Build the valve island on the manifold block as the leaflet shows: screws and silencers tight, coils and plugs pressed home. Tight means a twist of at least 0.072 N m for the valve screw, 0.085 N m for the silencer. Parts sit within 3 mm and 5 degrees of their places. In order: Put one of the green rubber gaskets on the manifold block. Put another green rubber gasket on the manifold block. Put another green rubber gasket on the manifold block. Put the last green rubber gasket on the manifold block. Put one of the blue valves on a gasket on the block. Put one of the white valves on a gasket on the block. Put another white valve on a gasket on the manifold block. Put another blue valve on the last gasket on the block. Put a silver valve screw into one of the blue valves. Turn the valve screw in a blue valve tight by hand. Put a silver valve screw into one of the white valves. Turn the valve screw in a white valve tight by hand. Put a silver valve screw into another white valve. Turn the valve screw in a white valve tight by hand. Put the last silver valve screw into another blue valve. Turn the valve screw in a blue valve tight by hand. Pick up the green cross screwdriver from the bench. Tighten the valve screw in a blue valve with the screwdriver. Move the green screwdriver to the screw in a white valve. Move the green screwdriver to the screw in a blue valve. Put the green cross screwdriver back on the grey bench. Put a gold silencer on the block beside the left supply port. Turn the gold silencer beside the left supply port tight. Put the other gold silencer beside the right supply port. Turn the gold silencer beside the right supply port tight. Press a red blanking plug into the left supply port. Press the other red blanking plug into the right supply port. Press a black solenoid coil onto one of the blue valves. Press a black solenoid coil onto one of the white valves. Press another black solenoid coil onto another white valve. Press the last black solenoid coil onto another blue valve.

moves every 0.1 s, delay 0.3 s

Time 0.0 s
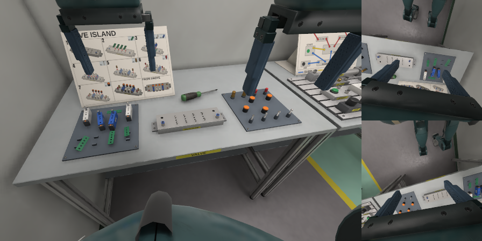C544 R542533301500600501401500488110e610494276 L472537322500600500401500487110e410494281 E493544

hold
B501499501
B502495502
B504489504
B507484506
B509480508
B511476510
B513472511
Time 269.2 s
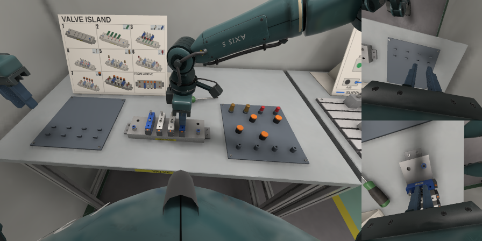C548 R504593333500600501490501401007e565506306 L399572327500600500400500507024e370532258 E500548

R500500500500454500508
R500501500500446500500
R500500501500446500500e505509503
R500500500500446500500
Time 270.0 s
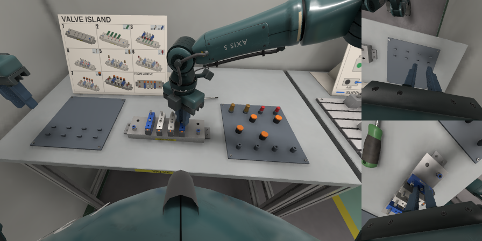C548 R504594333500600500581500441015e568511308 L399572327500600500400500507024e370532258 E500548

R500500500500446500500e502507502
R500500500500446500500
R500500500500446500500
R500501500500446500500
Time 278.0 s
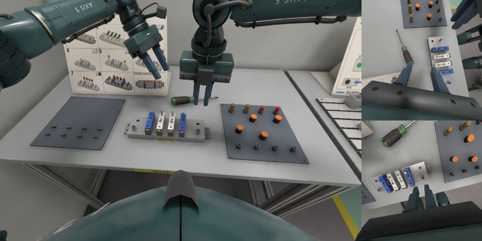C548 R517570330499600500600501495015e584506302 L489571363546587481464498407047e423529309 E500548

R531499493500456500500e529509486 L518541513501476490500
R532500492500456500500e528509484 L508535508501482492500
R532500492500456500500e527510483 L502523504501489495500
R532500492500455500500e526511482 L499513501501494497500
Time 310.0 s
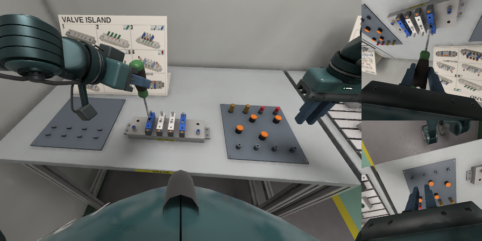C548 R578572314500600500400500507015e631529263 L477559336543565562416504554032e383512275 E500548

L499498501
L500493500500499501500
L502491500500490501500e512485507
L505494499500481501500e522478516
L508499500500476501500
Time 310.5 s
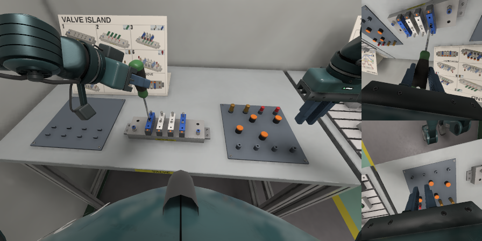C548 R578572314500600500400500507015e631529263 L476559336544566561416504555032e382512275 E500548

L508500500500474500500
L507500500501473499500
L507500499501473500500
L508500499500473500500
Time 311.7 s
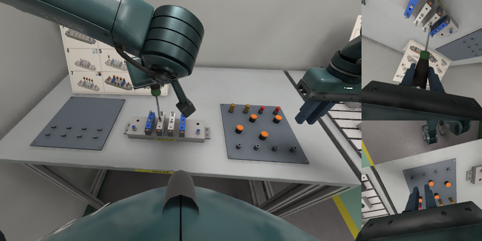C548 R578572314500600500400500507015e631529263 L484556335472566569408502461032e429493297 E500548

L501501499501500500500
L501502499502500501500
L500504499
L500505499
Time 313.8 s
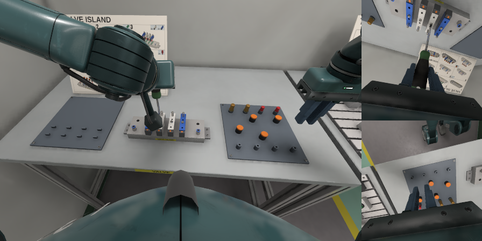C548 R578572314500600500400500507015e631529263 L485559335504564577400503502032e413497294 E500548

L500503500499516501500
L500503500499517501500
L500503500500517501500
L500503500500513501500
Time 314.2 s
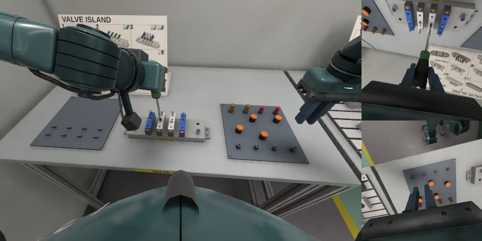C548 R578572314500600500400500507015e631529263 L485559335522564574403503526032e402500289 E500548

L500503500500509501500
L500503500500507502500
L500503500500507502500
L500503500500507501500
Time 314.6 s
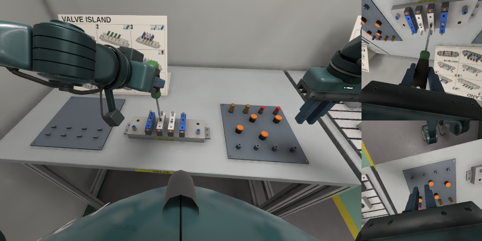C548 R578572314500600500400500507015e631529263 L485559335536564568410504544032e394505284 E500548

L499503500500507501500e497500495
L500504500499506501500
L500504501499506502500
L500503500500507501500
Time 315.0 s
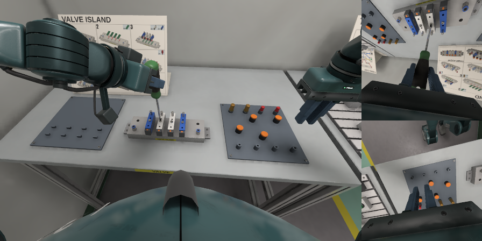C548 R578572314500600500400500507015e631529263 L485559335542564565415503552032e391506282 E500548

L499504500500507501500
L500504500500507501500
L500503500500507501500
L500504500500507502500
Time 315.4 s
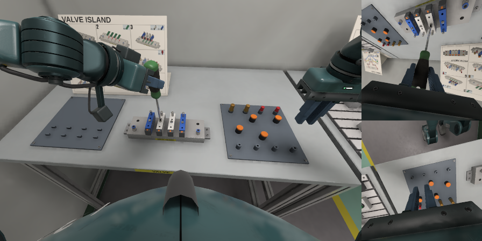C548 R578572314500600500400500507015e631529263 L485559335547564561419504558032e389506281 E500548

L500504500500507501500
L500504500500507501500
L500504500500507501500
L500504500500507501500
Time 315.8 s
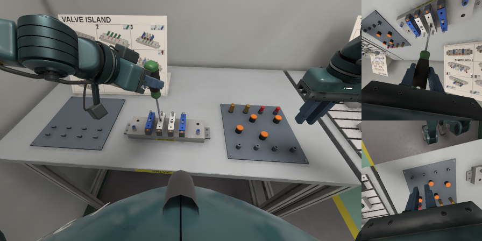C548 R578572314500600500400500507015e631529263 L485559335551564557424503565032e388507279 E500548

L500503500500507501500
hold
L500500500500498500500
hold
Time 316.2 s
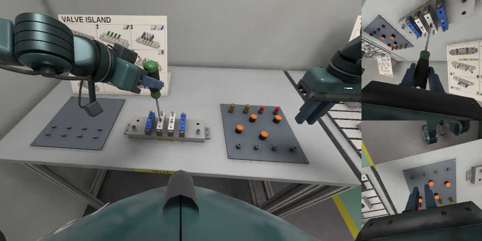C548 R578572314500600500400500507015e631529263 L485559334556564553429504571032e386508278 E500548

hold
hold
hold
L500495500500499500500
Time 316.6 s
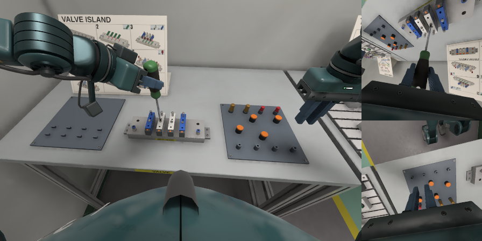C548 R578572314500600500400500507015e631529263 L485559334556564553429503570032e386508277 E500548

L501491500500497500500
L503493500500488501500
L505498500500479501500
L506499501500475500500
L506500500500474499500
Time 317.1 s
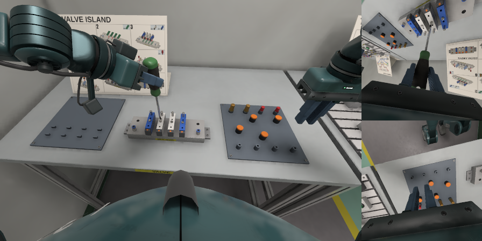C548 R578572314500600500400500507015e631529263 L486556334553564556426504567032e387507277 E500548

L506500499500474499500
L506499500500474500500e546479519
L506499500500474500500e549479516
L506500499500475500500e549484513
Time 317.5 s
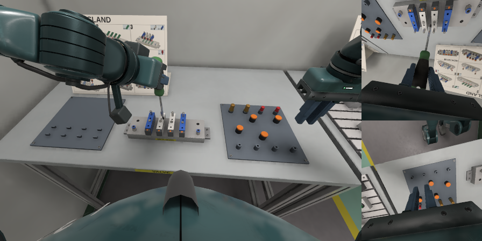C548 R578572314500600500400500507015e631529263 L488556334529565571406503535032e398501286 E500548

L506501499499475500500
L506500500499474500500
L506500500500474500500
L506500499500477501500
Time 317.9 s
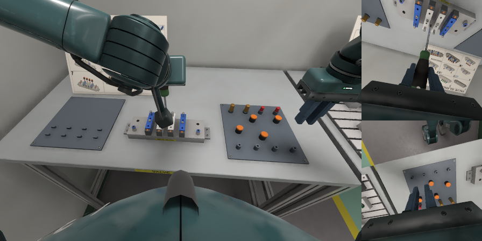C548 R578572314500600500400500507015e631529263 L491556334499565576400503497032e419493293 E500548

L503500498500486500500
hold
hold
hold
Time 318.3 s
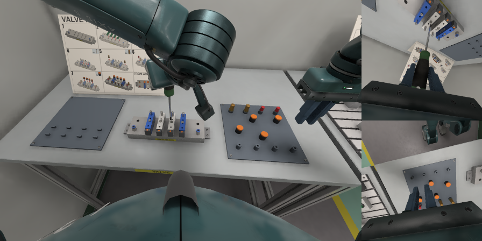C548 R578572314500600500400500507015e631529263 L493556334472565571408502462032e438491297 E500548

L501501501
L501501501500500501500
L501502500
L501504500
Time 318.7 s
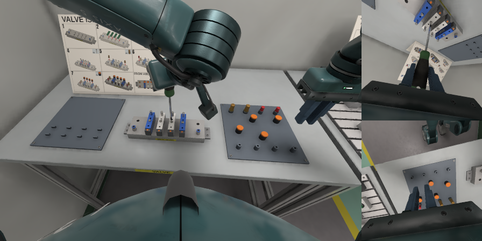C548 R578572314500600500400500507015e631529263 L493556334471565570408503460032e439491297 E500548

L500505500501500500500
L500505500
L500504500
L500503500
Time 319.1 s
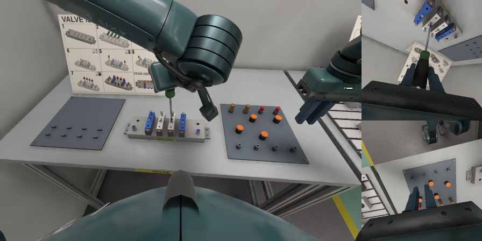C548 R578572314500600500400500507015e631529263 L494558334471565571408502460032e440491297 E500548

L500503500
hold
hold
L500503501499507500500
L500503501499513500500
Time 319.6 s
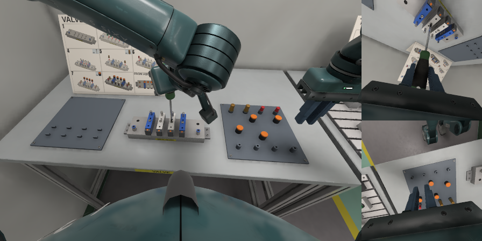C548 R578572314500600500400500507015e631529263 L494559334471564571408502460032e441492298 E500548

L500503500500516500500
L500503500500516500500
L500503501499516500500
L500503501499517500500
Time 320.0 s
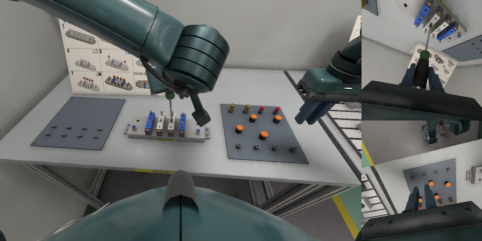C548 R578572314500600500400500507015e631529263 L494559334480564574404502472032e437492298 E500548

L501503501499517500500
L501503501500516501500
L501503501500517501500e476504494
L500503500500516500500
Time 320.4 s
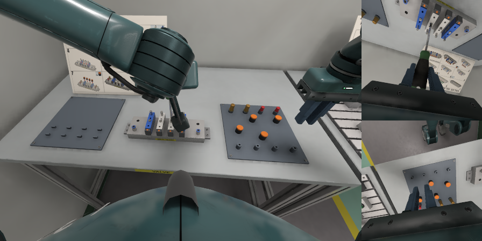C548 R578572314500600500400500507015e631529263 L494559334499564577400503496032e427492296 E500548

L499503500500512500500
L500503501499508501500
L500503501499507501500
L500503500500507501500
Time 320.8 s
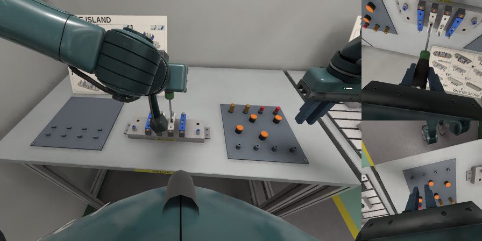C548 R578572314500600500400500507015e631529263 L494559334516563576402503518032e417494294 E500548

L500503500500506501500
L500503500500506501500
L500503500500506501500
L499503501500506500500
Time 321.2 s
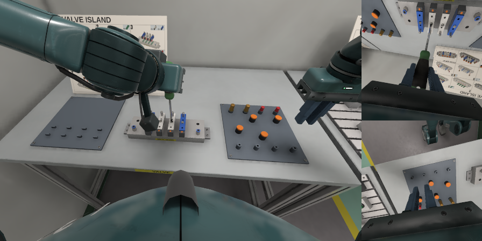C548 R578572314500600500400500507015e631529263 L494559334523564574404503527032e412496292 E500548

L499503501500507500500
L500503501500507501500
L500503501500506501500
L500503501500506501500
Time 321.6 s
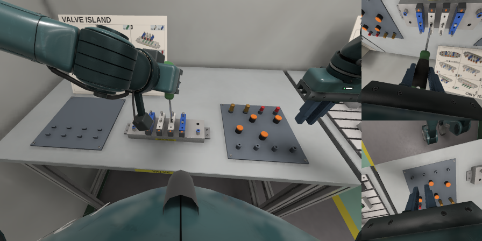C548 R578572314500600500400500507015e631529263 L494559334529563572406503535032e408497291 E500548

L500503500500507501500
L500503501500507501500
L500503501500506501500
L500503501500506501500
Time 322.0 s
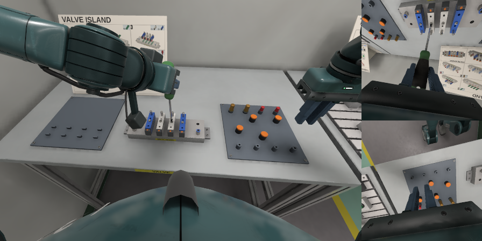C548 R578572314500600500400500507015e631529263 L494559334534564569409503542032e405499290 E500548

L499503500500506501500
L500500500500499500500
hold
hold
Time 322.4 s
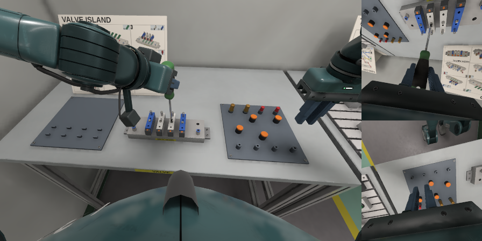C548 R578572314500600500400500507015e631529263 L494559334540564566413503549032e402500289 E500548

hold
hold
L501495500500498500500
L502491500500494500500
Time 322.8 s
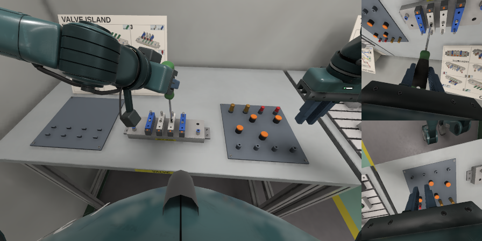C548 R578572314500600500400500507015e631529263 L494559334538564567412503548032e402500289 E500548

L505492500500485500500
L507497500500476500500
L509500500500472500500e556481514
L509500499500471500500
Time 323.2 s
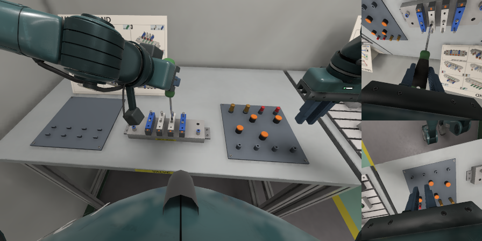C548 R578572314500600500400500507015e631529263 L495556334534564569409503541032e404498289 E500548

L509499499500471500500
L509500499500471501500
L509501499500472501500
L508500499500475500500
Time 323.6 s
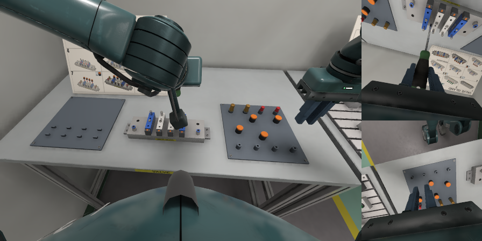C548 R578572314500600500400500507015e631529263 L499556334502564577400503500032e425491294 E500548

L505500499500484500500
hold
hold
hold
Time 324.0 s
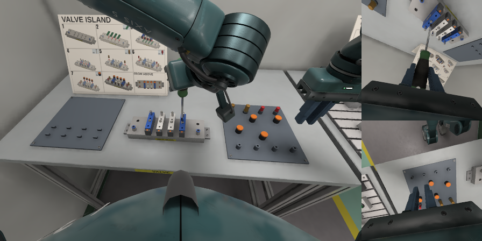C548 R578572314500600500400500507015e631529263 L502556334471564571408502461032e447490297 E500548

hold
L500500500501500500500
L500501500502500500500
L501503500
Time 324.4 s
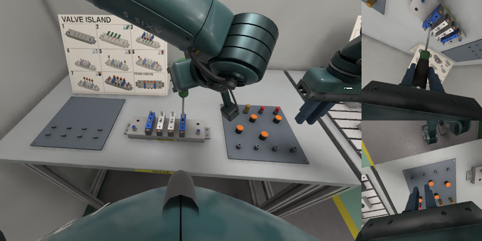C548 R578572314500600500400500507015e631529263 L502556334470564571408502460032e450491297 E500548

L501505500
L500505500
L500504500500500501500
L500503500
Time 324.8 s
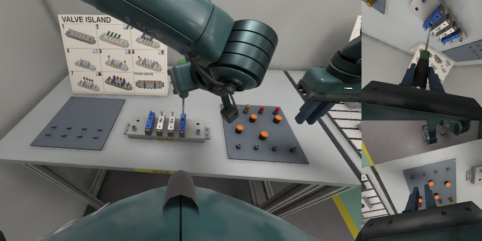C548 R578572314500600500400500507015e631529263 L503557334470563572408503460032e450491297 E500548

L500503501
hold
hold
L500503501500507500500
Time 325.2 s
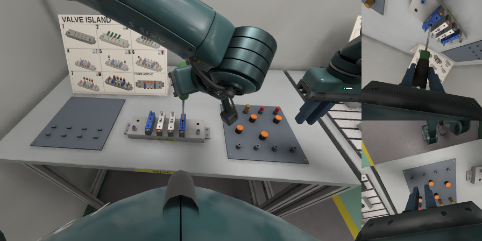C548 R578572314500600500400500507015e631529263 L503558334470562572408502460032e451492298 E500548

L500503501500514500500
L500503501500516499500
L500503501500516499500
L500503501499516500500
L501503501499516500500
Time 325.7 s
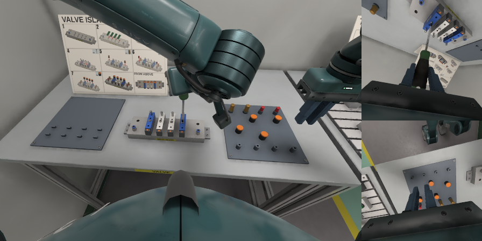C548 R578572314500600500400500507015e631529263 L503558334479562576404502472032e448491297 E500548

L501502500500516500500
L500502500500516500500
L500502500499516500500
L501502500499517501500
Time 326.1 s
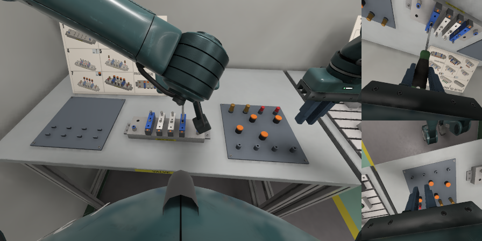C548 R578572314500600500400500507015e631529263 L503559334498562578400502496032e438491297 E500548

L501502500500517501500e475504496
L500502500500517501500
L500502500500517501500
L500502500500516501500
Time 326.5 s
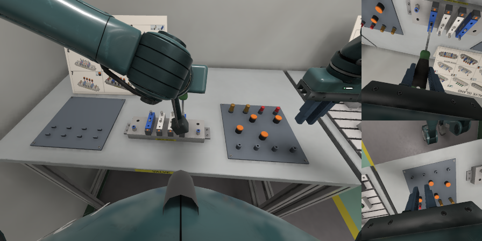C548 R578572314500600500400500507015e631529263 L503559334517562576402503520032e427493296 E500548

L500502500500513501500
L500502501500509501500
L500502501500507501500
L500502500500506501500
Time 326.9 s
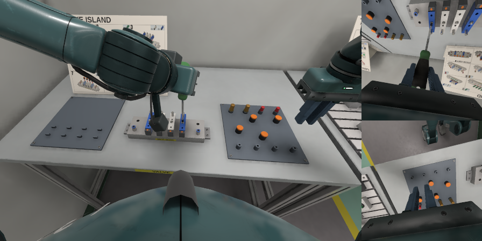C548 R578572314500600500400500507015e631529263 L503559334534562571409503541032e416495294 E500548

L499502500500506501500
L499502500500507501500
L500502500500507501500
L500502500501507501500
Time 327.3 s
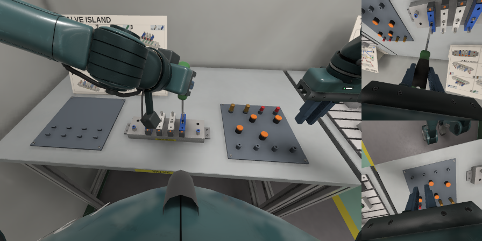C548 R578572314500600500400500507015e631529263 L504559334540562567413503549032e411497293 E500548

L500502500501507501500
L500502501500506501500
L500502501500506501500e496498496
L500502500501507501500
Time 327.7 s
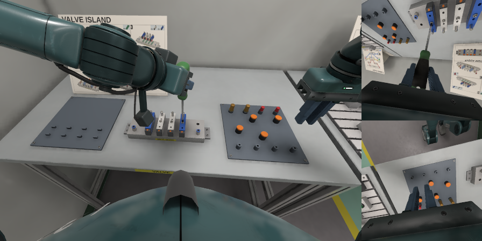C548 R578572314500600500400500507015e631529263 L504559333546562564417503556032e408499292 E500548

L500502500501507501500
L500500501500499500500
hold
hold
